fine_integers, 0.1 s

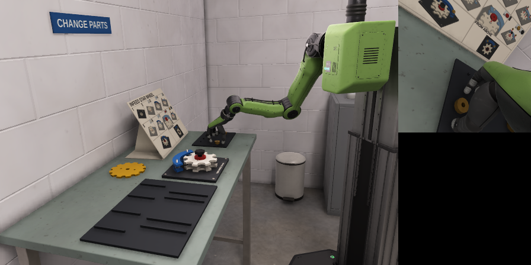R 475 -395 24, -7 -8 -99, 75 -66 0, 35, tips 15 12 124, 15 81 125, 7 43 74, -10 40 66. Base. Camera 798 1038 512, -16 -95 -29, -98 18 -5
47517,-39502,2421,28202,12765,-1554,3513,1475,1193,12419,1496,8075,12497,658,4339,7418,-986,4040,6603,0,0,0

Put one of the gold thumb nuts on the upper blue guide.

47518,-39511,2478,28203,12772,-1551,2139,1475,2393,12419,1496,6874,12497,659,4340,7429,-985,4040,6613,0,0,1
